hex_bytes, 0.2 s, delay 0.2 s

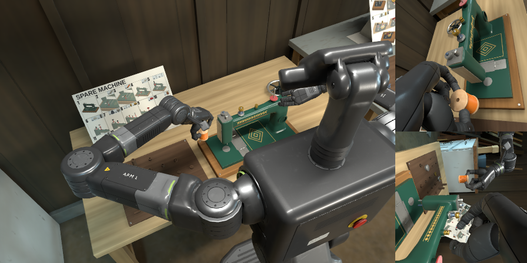R 259 755 793, -54 68 50, -78 -18 -60, 10, tips 15 29 124, 15 64 125, 6 43 75, -10 40 66, -22 39 59. L -46 789 691, 0 100 0, -62 0 -79, 17, tips 17 -24 107, 17 -67 108, 6 -45 63, -10 -42 56, -22 -42 51. Base. Camera 1036, -6 75 66, 100 8 0

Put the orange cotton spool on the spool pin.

800800800800800800E558008008008008008008008008008008008008008008008416C26FB7FD802880FC2800800800800800800800800800800800800800800800800800800
